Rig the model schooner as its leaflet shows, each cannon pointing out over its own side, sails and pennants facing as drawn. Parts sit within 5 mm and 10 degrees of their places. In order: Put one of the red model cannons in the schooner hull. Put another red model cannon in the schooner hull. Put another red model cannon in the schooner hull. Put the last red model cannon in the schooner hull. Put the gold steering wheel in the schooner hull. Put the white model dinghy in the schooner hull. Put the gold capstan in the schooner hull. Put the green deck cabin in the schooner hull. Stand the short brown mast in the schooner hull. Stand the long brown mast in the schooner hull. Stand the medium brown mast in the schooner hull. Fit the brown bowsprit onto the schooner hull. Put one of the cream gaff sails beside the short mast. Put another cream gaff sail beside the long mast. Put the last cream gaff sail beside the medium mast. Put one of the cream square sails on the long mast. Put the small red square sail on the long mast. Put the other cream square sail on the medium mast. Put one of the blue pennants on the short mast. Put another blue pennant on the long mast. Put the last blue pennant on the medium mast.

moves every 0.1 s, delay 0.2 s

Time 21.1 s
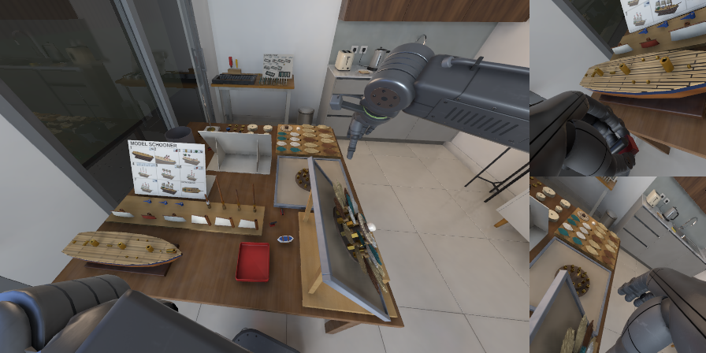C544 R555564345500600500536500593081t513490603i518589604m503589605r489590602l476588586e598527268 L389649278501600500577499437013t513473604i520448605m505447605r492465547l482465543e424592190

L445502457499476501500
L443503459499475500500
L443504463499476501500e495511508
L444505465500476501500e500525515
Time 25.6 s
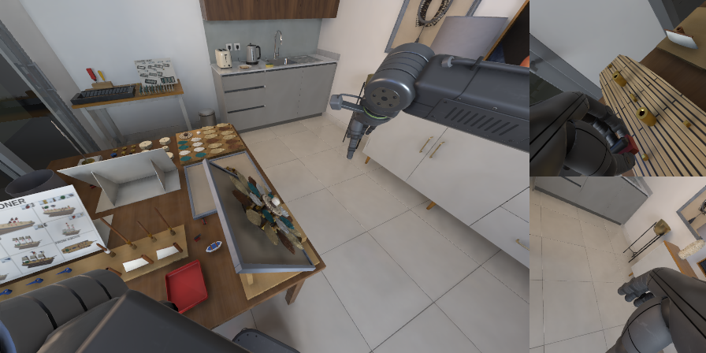C544 R555564345500600500536500593081t513490603i518589604m503589605r489590602l476588586e598527268 L324657236500600500591500541013t513473604i520448605m505447605r492465547l482465543e412604209

hold
hold
hold
hold
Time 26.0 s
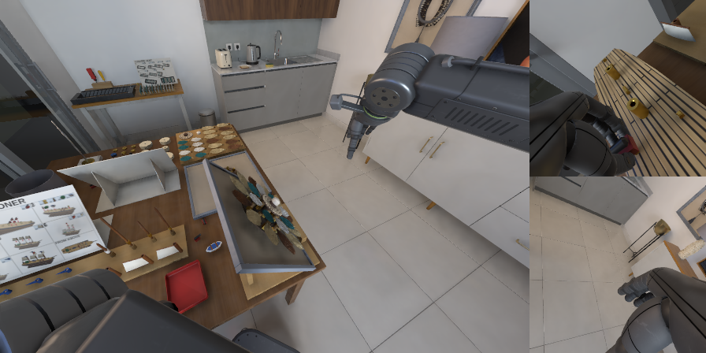C544 R555564345500600500536500593081t513490603i518589604m503589605r489590602l476588586e598527268 L325663236500600500591500541013t513473604i520448605m505447605r492465547l482465543e413606210

L500500499
L499502499499501500500
L498504499
L498505499
L498505499499500500500
L499505499
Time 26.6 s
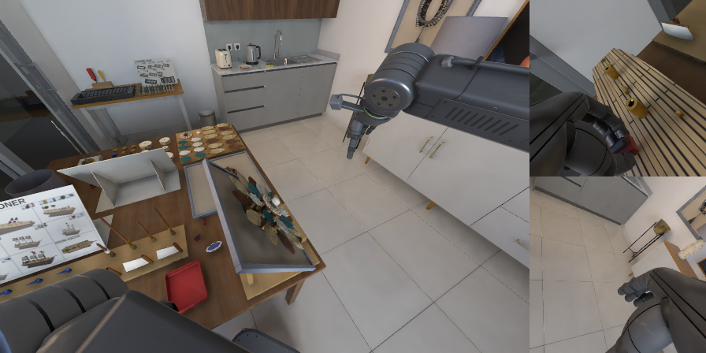C544 R555564345500600500536500593081t513490603i518589604m503589605r489590602l476588586e598527268 L324664236500600499592500540013t513473604i520448605m505447605r492465547l482465543e412606211

L500505499
L500505499
L501505499
L501505499
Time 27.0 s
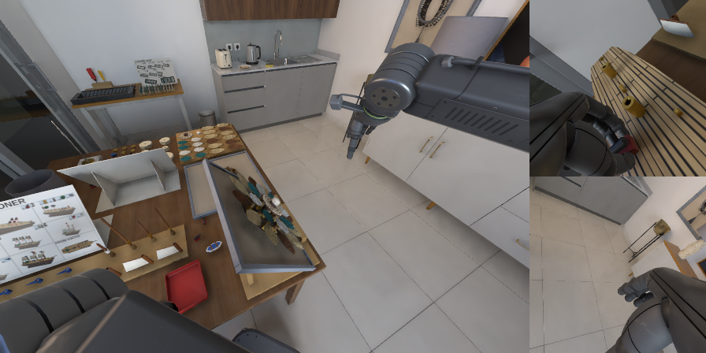C544 R555564345500600500536500593081t513490603i518589604m503589605r489590602l476588586e598527268 L324666236500600499592500540013t513473604i520448605m505447605r492465547l482465543e412606212

L501505498
L500504498
L500503498
hold
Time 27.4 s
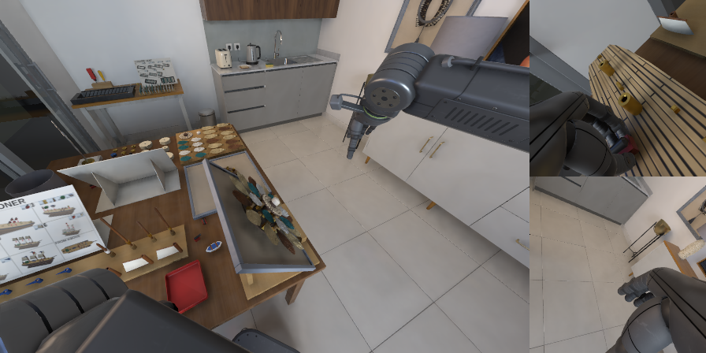C544 R555564345500600500536500593081t513490603i518589604m503589605r489590602l476588586e598527268 L324668236500600499592500540013t513473604i520448605m505448604r492465547l482465543e412607213

hold
hold
L500500499
Lt502484494i498508498m501507497r499499500
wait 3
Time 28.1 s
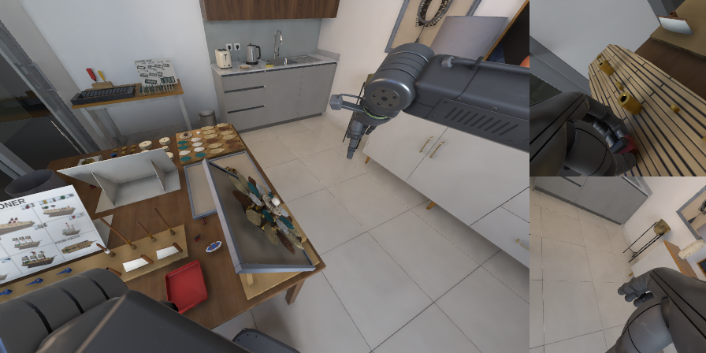C544 R555564345500600500536500593081t513490603i518589604m503589605r489590602l476588586e598527268 L323668236500600499592501540013t513474604i520448605m505448604r492465547l482465543e411607213

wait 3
Lt501484495i499507498m499506498
Lt501492498i500503499m500503499
Lt500501500i500499500m501500500
L500500499m500499500
Lt500501500i500498500m500498500
Lt500502500i500498500m500498500
Lt500503500i500497500m500497500
Li500497500
hold
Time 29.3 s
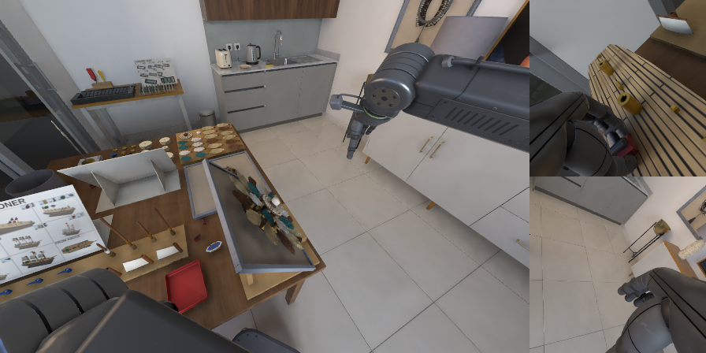C544 R555564345500600500536500593081t513490603i518589604m503589605r489590602l476588586e598527268 L323668236500600499592500540019t513476604i519446605m506445605r491464547l482465543e412607213

Lt500502500i500498500
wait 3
L501493499
L501483499
L501470500i500499500r500500501l500501502
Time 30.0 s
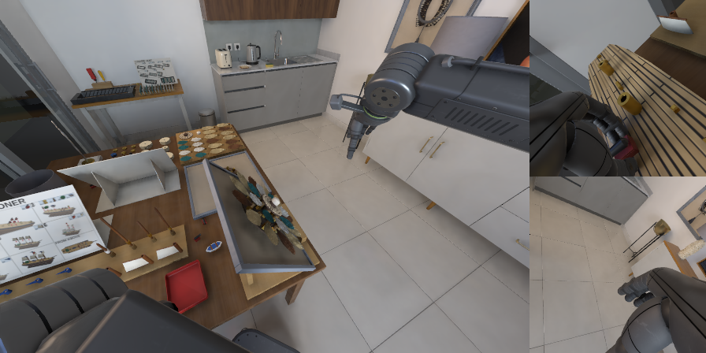C544 R555564345500600500536500593081t513490603i518589604m503589605r489590602l476588586e598527268 L323668236500600499592500540023t513479604i519443605m506443605r491464547l482465543e412607213

L502458503500501500500m499499500r500502505l500501503
L505452508500503500500r500501504l501502503
L509452514500506500500l501501504
L515458523500509500500r501502503
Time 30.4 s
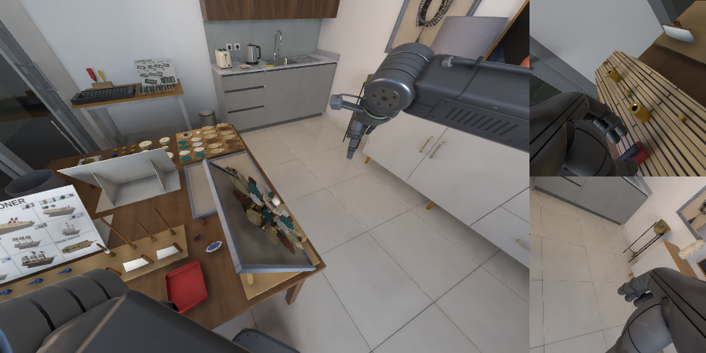C544 R555564345500600500536500593081t513490603i518589604m503589605r489590602l476588586e598527268 L324660236500600499592501540024t513479604i519442605m506443605r491465549l481466545e412605210

L523465534500512500500r501502503
L531474544501515499500l500500502e503496493
L538482551501518499500r500500501
L542489554501519499500r500499501
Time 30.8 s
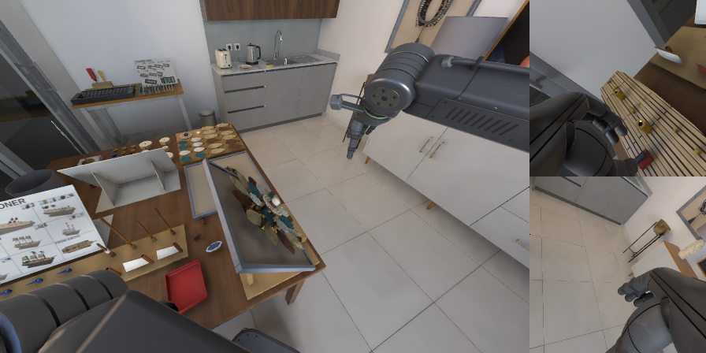C544 R555564345500600500536500593081t513490603i518589604m503589605r489590602l476588586e598527268 L328645243499600498595501532025t513480604i519442605m505442605r492467553l482467548e412602206

L544493555501519499500
L544497556501519499500e496501504
L543500556501519499500r499500501e488494505
L544503556501519499500e481489506
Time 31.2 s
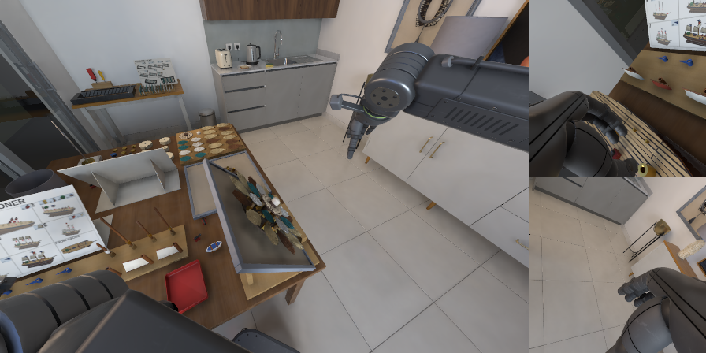C544 R555564345500600500536500593081t513490603i518589604m503589605r489590602l476588586e598527268 L339640259499600499599501514025t513480604i519442605m505442605r492467555l482467550e413602206

L545505555501518499500e477488510
L547507554501517499500e473487514
L548509553501517499500e471487519
L549511551501517499500e468486525
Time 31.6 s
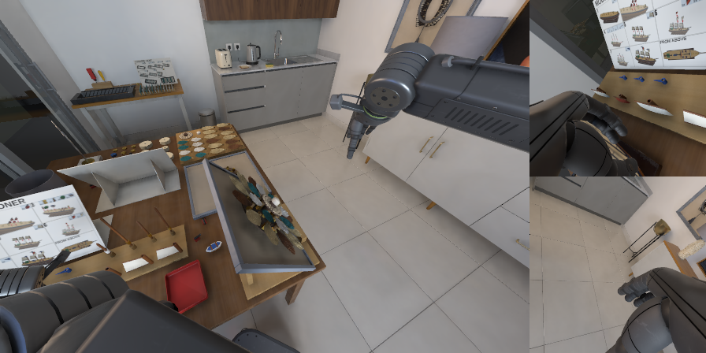C544 R555564345500600500536500593081t513490603i518589604m503589605r489590602l476588586e598527268 L356640281499600499599501489025t513480604i519442605m505442605r491467555l482467550e408600207

L550513550501516499500e465484532
L550514549501516499500e462482541
L550515548500515499500e462481550
L549518547500514499500e468486556
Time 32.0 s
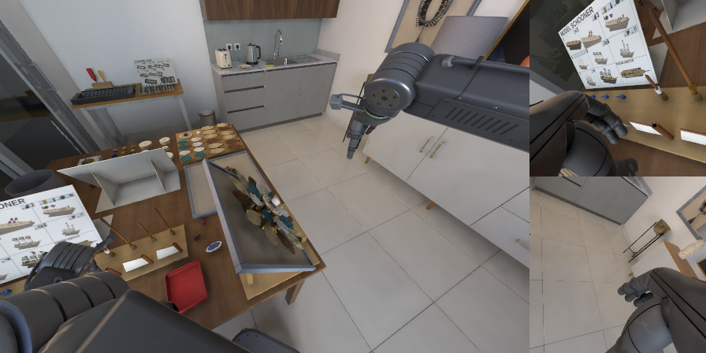C544 R555564345500600500536500593081t513490603i518589604m503589605r489590602l476588586e598527268 L372644299499600499596501471025t513480604i519442605m505442605r491467556l482467550e398595215

L548520546500514499500e478495559
L548524545501513499500e488505559
L548527545501512499500e499515558
L548531544501512499500e509522555
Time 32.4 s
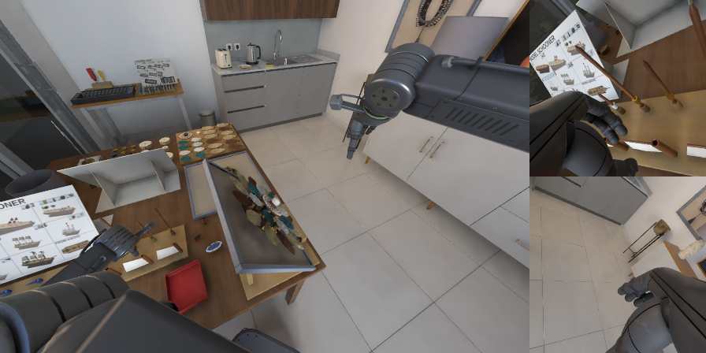C544 R555564345500600500536500593081t513490603i518589604m503589605r489590602l476588586e598527267 L389650315499600499589500455025t513480604i519442605m505442605r491467556l482467550e387591233

L547535542501511499500e518528549
L544539538501510499500
L540543534501509500500
L532541526501508500500
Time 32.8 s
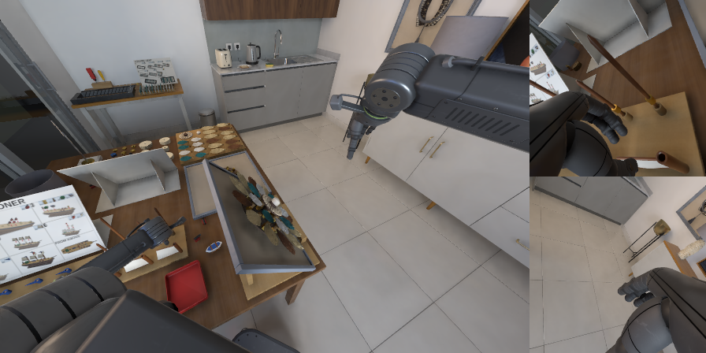C544 R555564345500600500536500593081t513490603i518589604m503589605r489590602l476588586e598527267 L405661330500600499582500443025t513480604i519442605m505442605r491467556l482467550e389598252

L522537517
L512526508
L506514503
hold
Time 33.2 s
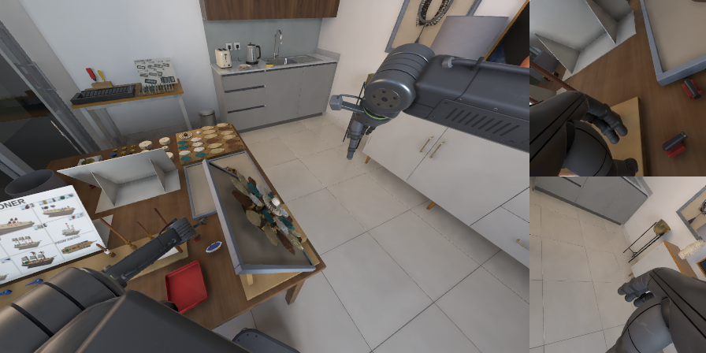C544 R554564345500600500536500593081t513490603i518589604m503589605r489590602l476588586e598527267 L416675339499600499577500436025t513480604i519442605m505442605r491467556l482467550e398608261

hold
hold
L501500500500501500500t500502500i500499500m500498500
L504505505500503500500t500503500i500497500m500496500
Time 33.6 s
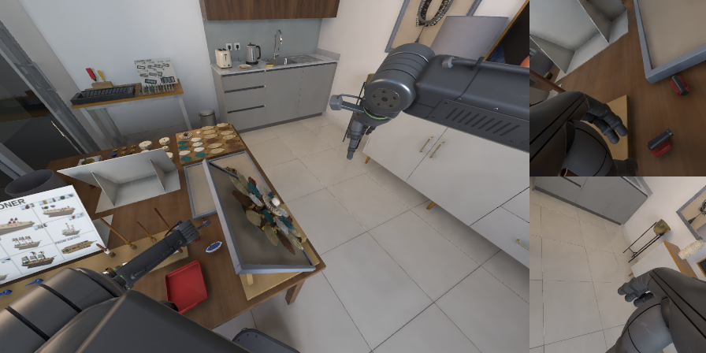C544 R554564345500600500536500593081t513490603i518589604m503589605r489590602l476588586e598527267 L418679341500600500577500436025t513480604i519442605m505442605r491467556l482467550e401611262

L508511509500505500500
L511518511500506500500
L511521510500506499500
L509522507
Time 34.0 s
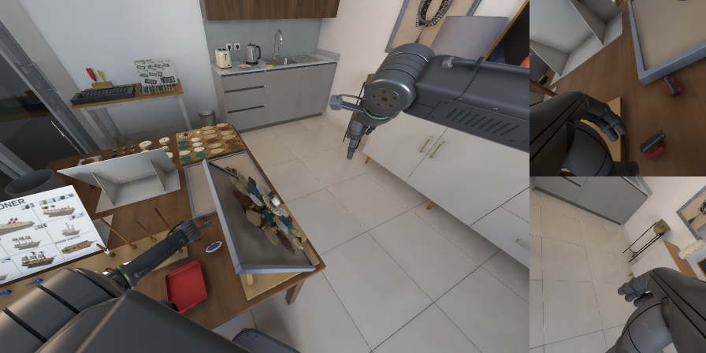C544 R554564345500600500536500593081t513490603i518589604m503589605r489590602l476588586e598527267 L419682343500600500574500433031t512482604i519439605m505439605r491467556l482467550e402611263

L506519503
L503512500
hold
L500501499
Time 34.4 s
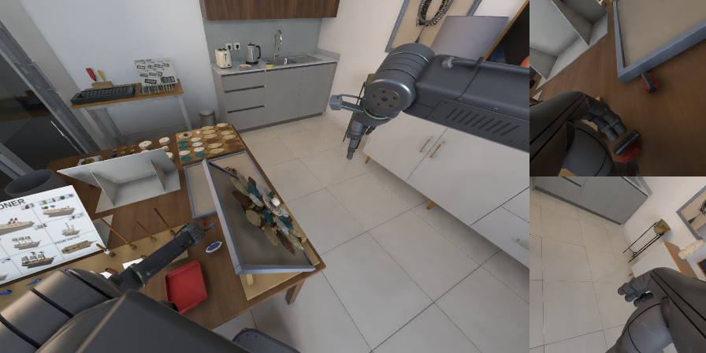C544 R554564345500600500536500593081t513490603i518589604m503589605r489590602l476588586e598527267 L422689345501600499571499430031t512482604i519439605m505438605r491467556l482467550e407615266

hold
hold
hold
Lt500496500i500504500m500504500
L500499499
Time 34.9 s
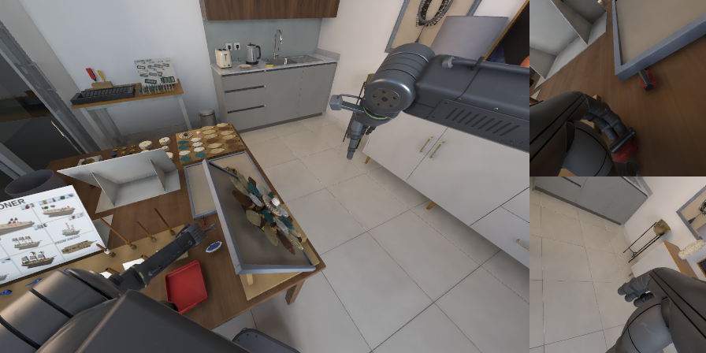C544 R554564345500600500536500593081t513490603i518589604m503589605r489590602l476588586e598527267 L422690345501600500571499430031t512482604i519439605m505438605r491467556l482467550e408615266

L499499500t500496500i500504500m500504500
Lt500497500i500504500m500504500
Lt500497500i500504500m500504500
Lt500497500i500504500m500504500
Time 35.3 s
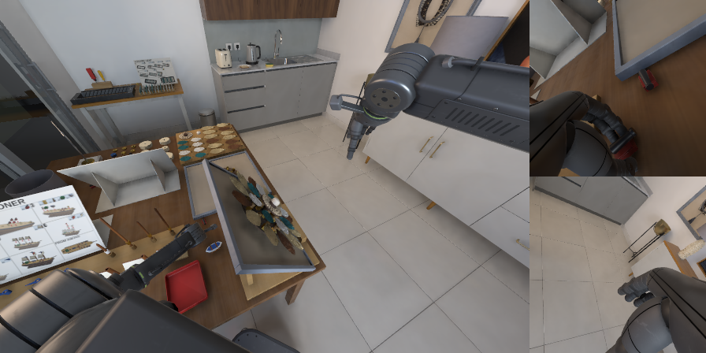C544 R554564345500600500536500593081t513490603i518589604m503589605r489590602l476588586e598527267 L422690345501600500571499430024t513479604i519443605m505442605r491467556l482467550e408615266

Lt500497500i500504500m500504500
Lt500497500i500504500m500504500
Lt500501500i500501500m500500501
Lt500496499i500501499m500501499r500499499
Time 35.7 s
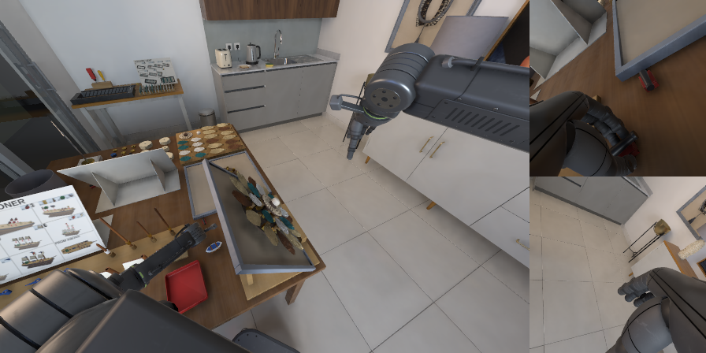C544 R554564345500600500536500593081t513490603i518589604m503589605r489590602l476588586e598527267 L422690346501600500571499430017t513476604i520447605m505447605r491467556l482467550e408615266

Lt501491497i500503498m500503498r500500498l501500498
Lt501488497i499504499m500504498r500500497
Ll501500498
Lt501491498i499505499r500500498l501500498
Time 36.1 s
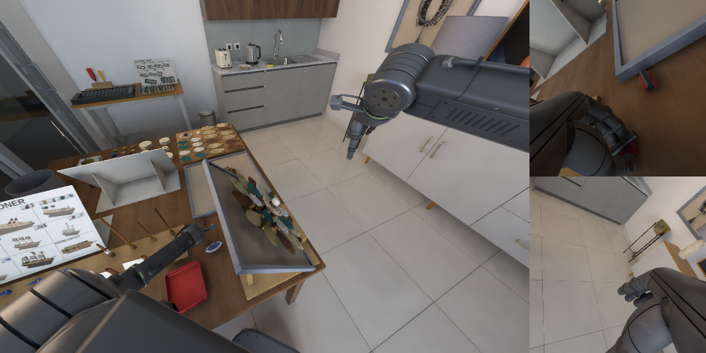C544 R554564345500600500536500593081t513490603i518589604m503589605r489590602l476588586e598527267 L422690346501600500571499430015t513475604i520448605m506448605r491466554l482467549e408615266

Li500506498m499505498r500500498
Lr500500498l500500498
hold
Lr500500498l500500498
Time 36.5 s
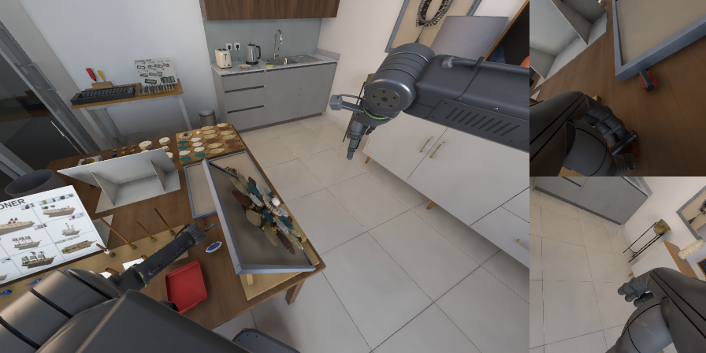C544 R554564345500600500536500593081t513490603i518589604m503589605r489590602l476588586e598527267 L422690346501600500571499430014t513474604i520448605m505448605r491467552l483467547e408615266

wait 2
L501490498t501486496i499507498m500506498r500499498l500499499e494496501
L502482495t501485495e490493499
L506476486500498501500t501484495i498508498m500507498l500499499e488493493
L510476477500496500500r500499499l500499499
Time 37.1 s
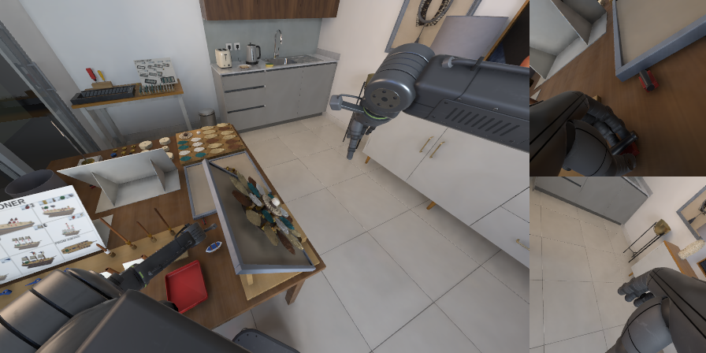C544 R554564345500600500536500593081t513490603i518589604m503589605r489590602l476588586e598527267 L422689346501600500571499430014t513475604i520449605m505448605r492467549l482467544e407615266

L510479474500495500500
L509485476500495500500
L508489478500495500500
L507491479500495500500
